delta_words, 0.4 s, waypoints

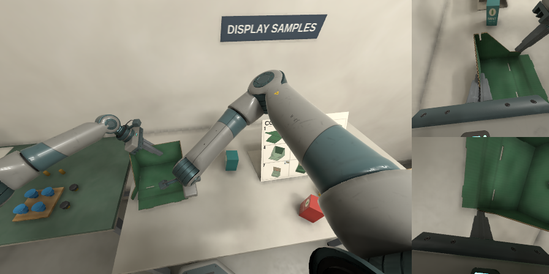R -76 648 342, -8 94 33, -22 -34 91, 0. L -226 588 482, 56 82 14, 24 0 -97, 2. Base. Head -11 45. Camera 682, 0 71 71, 100 0 0

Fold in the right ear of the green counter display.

R left 40 away 15 tipaway 0 L down 1 away 1 tipaway 0 close 2 B500500500 E501500
